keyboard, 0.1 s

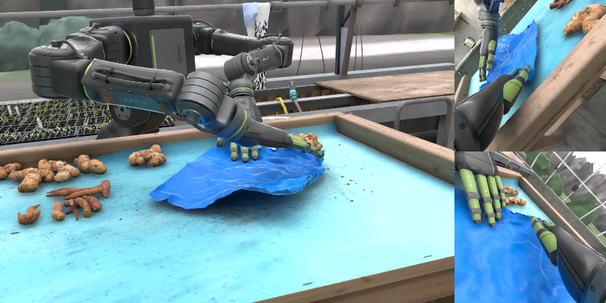R 68 279 687, 16 98 9, 85 -19 49, 29, tips 56 104 74, 27 141 99, 5 154 102, -17 143 99, -40 123 85. L 14 299 892, 1 100 -5, 0 5 100, 30, tips 55 -104 74, 26 -142 98, 3 -156 100, -17 -144 99, -39 -123 85. Camera 1181, -1 31 95, 100 5 0

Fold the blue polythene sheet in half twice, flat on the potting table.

R> a1 f1 w4 q3 L> x1
